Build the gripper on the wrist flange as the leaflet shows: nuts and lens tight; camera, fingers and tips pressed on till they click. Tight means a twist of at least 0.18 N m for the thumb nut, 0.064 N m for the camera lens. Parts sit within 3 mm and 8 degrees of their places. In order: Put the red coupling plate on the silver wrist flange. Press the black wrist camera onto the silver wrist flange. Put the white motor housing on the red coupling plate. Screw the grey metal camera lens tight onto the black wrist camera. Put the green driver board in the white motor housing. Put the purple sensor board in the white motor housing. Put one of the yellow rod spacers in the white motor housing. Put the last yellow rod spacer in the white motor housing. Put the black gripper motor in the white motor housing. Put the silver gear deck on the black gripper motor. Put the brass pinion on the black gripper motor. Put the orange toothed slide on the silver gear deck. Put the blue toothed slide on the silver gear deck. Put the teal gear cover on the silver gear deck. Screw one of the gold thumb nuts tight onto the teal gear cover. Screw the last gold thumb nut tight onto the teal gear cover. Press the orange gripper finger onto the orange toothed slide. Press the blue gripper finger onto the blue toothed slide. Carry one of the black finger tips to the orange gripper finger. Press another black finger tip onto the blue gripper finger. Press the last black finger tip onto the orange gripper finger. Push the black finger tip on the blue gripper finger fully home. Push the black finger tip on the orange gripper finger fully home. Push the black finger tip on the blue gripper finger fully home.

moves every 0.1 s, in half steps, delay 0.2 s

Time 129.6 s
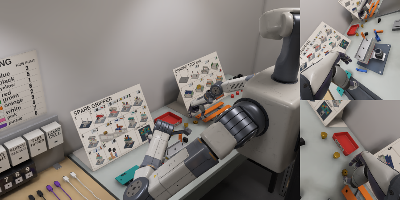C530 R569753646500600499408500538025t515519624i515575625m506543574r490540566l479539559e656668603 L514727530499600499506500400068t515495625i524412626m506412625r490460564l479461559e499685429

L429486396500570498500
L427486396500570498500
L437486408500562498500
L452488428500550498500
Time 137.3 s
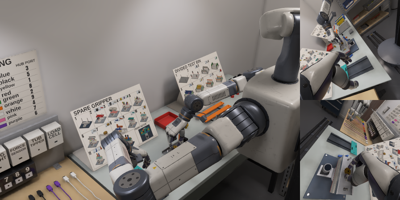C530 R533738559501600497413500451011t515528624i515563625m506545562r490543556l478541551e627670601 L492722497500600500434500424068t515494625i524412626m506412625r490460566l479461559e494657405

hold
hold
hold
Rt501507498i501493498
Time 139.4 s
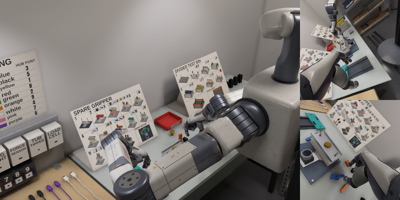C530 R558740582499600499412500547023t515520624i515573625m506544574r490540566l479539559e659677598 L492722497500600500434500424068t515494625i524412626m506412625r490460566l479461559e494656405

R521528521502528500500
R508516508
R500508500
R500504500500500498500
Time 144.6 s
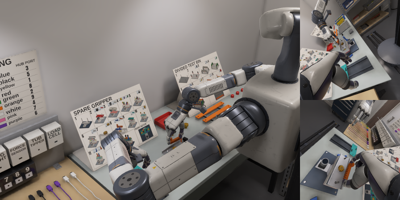C530 R531732563500600501424500435038t515511624i515583625m506545562r490543556l478542551e625664602 L492722497500600500434500424068t515494625i524412626m506412625r490460566l479461559e494656405

hold
hold
hold
hold
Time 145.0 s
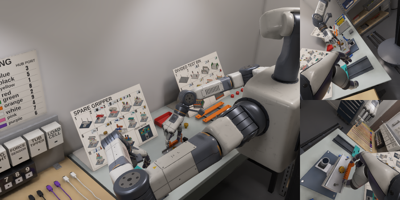C530 R530734562500600500428500431038t515511624i515583625m506545562r490543556l478542551e622666601 L492722497500600500434500424068t515494625i524412626m506412625r490460566l479461559e494656405

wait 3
R500504500498500502500
R500506500
R500510500498500502500
R500510500
R500510498
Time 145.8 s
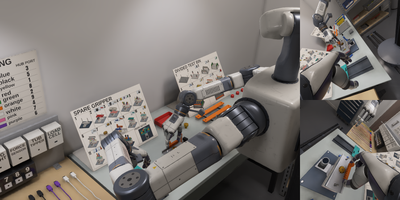C530 R530735562499600500428499431038t515511624i515583625m506545562r490543556l478542551e623667601 L492722497500600500434500424068t515494625i524412626m506412625r490460566l479461559e494656405

R500508500
R500508500
R500508500
hold
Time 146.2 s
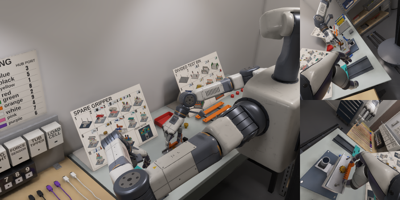C530 R530737562499600499428498431038t515511624i515583625m506545562r490543556l478542551e623668600 L492722497500600500434500424068t515494625i524412626m506412625r490460566l479461559e494656405

hold
hold
R502504500
R500506500
R500508500
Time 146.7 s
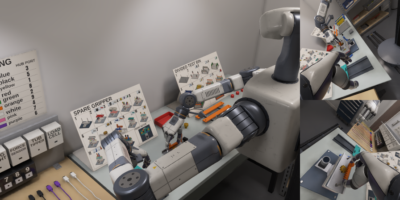C530 R530738562499600499428499431038t515511624i515583625m506545562r490543556l478542551e623669600 L492722497500600500434500424068t515494625i524412626m506412625r490460566l479461559e494656405

R500508500
hold
hold
hold
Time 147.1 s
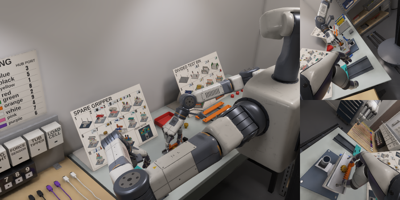C530 R530739562499600499428499431038t515511624i515583625m506545562r490543556l478542551e623669600 L492722497500600500434500424068t515494625i524412626m506412625r490460566l479461559e494656405

Lt500501500m500501500
Lt500504500i498495500m499513496
Lt500511500i495488500m498534480
Lt500515499i494485499m499540462
Lt500514498i493488498m501530459
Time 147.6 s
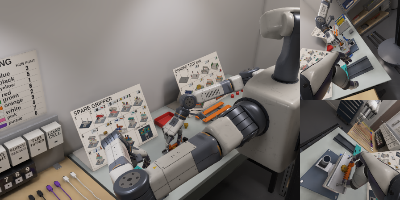C530 R530739562499600499428499431038t515511624i515583625m506545562r490543556l478542551e623669600 L492722497500600500434500424067t515495625i524411626m506415625r490460566l479461559e494656405

hold
Lm501503488
Lm500501494
Lm500500495
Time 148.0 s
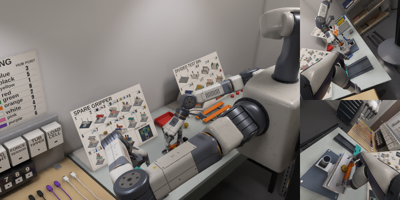C530 R530739562499600499428499431038t515511624i515583625m506545562r490543556l478542551e623669600 L492722497500600500434500424071t515511623i516395624m506456582r490460566l479461559e494656405

hold
Rt501514499i501486499 L500502502500498500500t500489502i500505502
R500500500t500505500i500495500 L506508512500486500500i500512502
R500498500t500499500i500501500 L513516526500470500500i500512501
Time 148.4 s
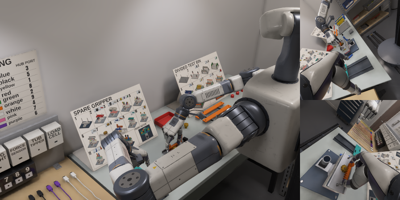C530 R530739562499600499428499431038t515511624i515583625m506545562r490543556l478542551e623669600 L492722497500600500434500424071t515512623i515395624m506457575r490460566l479461559e494656405

Rt500497500i500503500 L523528545500448500500t500495500i500504500
R500496500t500495500i500505500 L528538559500432500500t500496500i500502500
R500484500t500494500i500506500m500499505r500498504l500499504 L534542567500422500500t500499500i500499500
R500468500i500504500m500499506l500499503 L536542571500420500500t500497500i500506500m500500499e519580523
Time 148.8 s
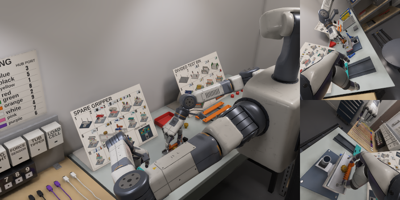C530 R530739562499600499428499431041t515509624i515585625m506545562r490543556l478542551e623669600 L494725502500600500449500414054t515501625i515407626m506457574r490460566l479461559e495658405

R502454502t500498500i500501500m500500506r500498507l501498506 L536540571502420502500t500499500i500501500m500499500e537614533
R508444504m500500506r500500504l500499503 L536544573502414502500t500494500i500504500m500500499e554638548
R524444513m500500506r500500504 L536544577502410502500t499500500i500499500m500500501
R555458532498502500500r500500502l500500502e559468526 L535546581502406502500t500501500
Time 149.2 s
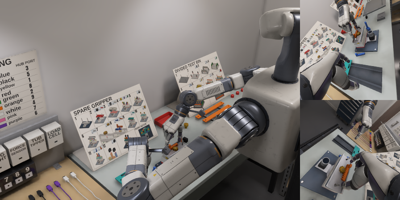C530 R531734562499600499428499431049t515504624i515590625m506544568r490541560l478540554e624667601 L501733514501600499496499400050t515498625i515410626m506457574r490460566l479461559e498671410

R588476551498504500500r500500502 L537548581500406502500
R614486564500504500500r500500502 L537548579500406502500
R628490568500504498500l501500502 L536544573498414502500
R632492570500504498500r500499501 L528534557498432502500
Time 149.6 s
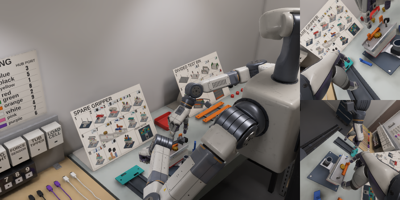C530 R539726567499600499427498432048t515504624i515590625m506544574r490541564l478539558e634661605 L507742529501600500553500415050t515498625i515409626m506457575r490460566l479461559e512697425

R634492572500506498500r500499501e634464496 L519524539498454502500
R634492572 L507516518500476502500
R632490570500506498500 L502510506
R630492570 L500504500500498502500
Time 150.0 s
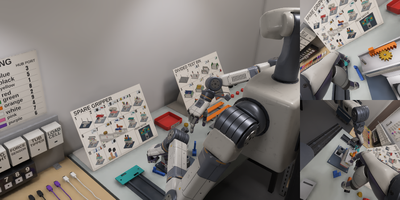C530 R564724580499600500425499434048t515504624i515590625m506544574r490540566l479539559e660657606 L513748540501600500585499447050t515498625i515409626m506457575r490460566l479461559e528711444

R618492564500504498500
R592494553500504498500
R561496534
R529498517
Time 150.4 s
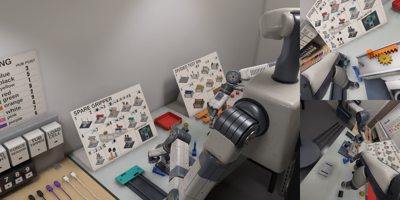C530 R589722593499600500423499436048t515504624i515590625m506544574r490540566l479539560e683649601 L513750541500600501587500451050t515498625i515409626m506457575r490460566l479461559e530712446

hold
hold
hold
hold
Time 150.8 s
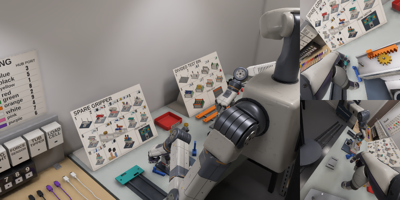C530 R597722598500600500422500437048t515504624i515590625m506544574r490540566l479539560e689647598 L513750541500600500587500451050t515498625i515409626m506457575r490460566l479461559e530712446

L500516498
L500532498498502500500
L500548498
L500550500e504500496
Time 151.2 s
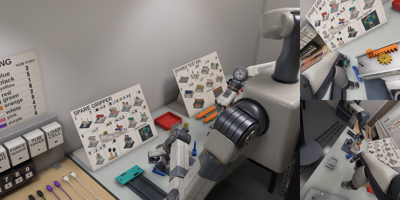C530 R597722598500600500422500437048t515504624i515590625m506544574r490540566l479539560e688647598 L513751541500600500587500451050t515498625i515409626m506457575r490460566l479461559e530712445

L502540500
L500524500
L500510500
hold
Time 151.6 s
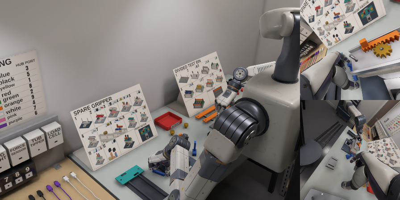C530 R597722598500600500422500437048t515504624i515590625m506544574r490540566l479539560e688647598 L513759541500600499587500450050t515498625i515409626m506457575r490460566l479461559e531713445

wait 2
Lt500496500i500503500
hold
Li500503500
Lt500496500i500503500
Li500504500
Lt500497500
Lt500497500i500504500
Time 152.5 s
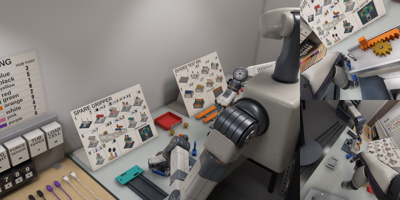C530 R597722598500600500422500437048t515504624i515590625m506544574r490540566l479539560e688647598 L513760541500600499587500450045t515494625i515412626m506457575r490460566l479461559e531713445

Lt500497500i500504500
Lt500497500
Lt500496500i500505500m500500499
Lt501489499i501511499m500500497r500500497l500500498
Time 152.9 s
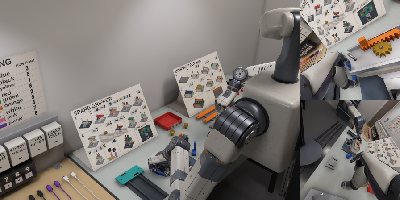C530 R597722598500600500422500437048t515504624i515590625m506544574r490540566l479539560e688647598 L513760541500600500587500450040t515491625i515416626m506457575r490460566l479461559e531713445

Lt501483498i501517498
L500492500m500500497r500500497l501500497
L500478500t500481498i501518498m500500497r500500497l501499497
L504454502500508500500m500500497r500500497
L510430506500522500500m500500497r500500497l500500498
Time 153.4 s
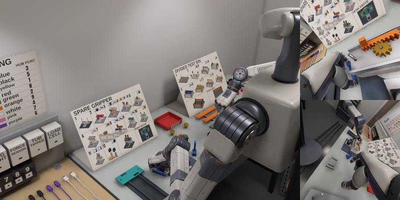C530 R597722598500600500422500437048t515504624i515590625m506544574r490540566l479539560e688647598 L513759541500600499587500450038t515490624i515418625m506457571r490460563l479461557e531713445

L518406513500542500500t501481498m500500497r500500497l500500498
L525386519500562500500e432464498
L531390523500576500500m500500497r500499497l500499498e422456501
L535408523500584500500e424452504
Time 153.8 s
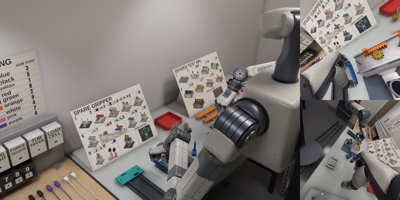C530 R597722598500600500422500437048t515504624i515590625m506544574r490540566l479539560e688647598 L516745542500600500576500435038t515490624i515418625m506456567r490460559l479460554e527711444

L539438525500586498500m500500497l500499498e434454506
L537464525500586498500
L537482527500586498500m500499498r499499499l500499499
L537496525500586498500
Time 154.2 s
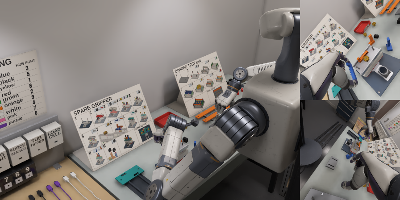C530 R597722598500600500422500437048t515504624i515590625m506544574r490540566l479539560e688647598 L522729547499600500533500405038t515490624i515418625m506456564r491459557l479459552e513702445

L537504525500586498500
L537514525500588498500r500498499
L535520525500584498500
L533524525500580498500
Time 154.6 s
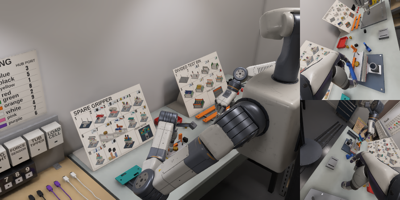C530 R597722598500600500422500437048t515504624i515590625m506544574r490540566l479539560e688647598 L529729551499600499477499403038t515490624i515418625m506456563r490458556l478458551e505695449

L529522521502566498500
L521518517502548498500
L512514508500528500500
R500500500 L504510504
